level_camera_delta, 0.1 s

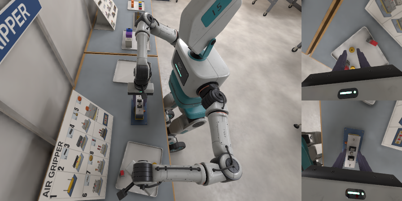R 8 720 458, 0 100 0, -100 0 -5, 44. L 26 762 63, 0 100 0, -76 0 65, 41. Base. Camera 1676, 9 83 56, 99 -10 0

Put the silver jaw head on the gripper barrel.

R500500500500500500514 L500515500 B500500500
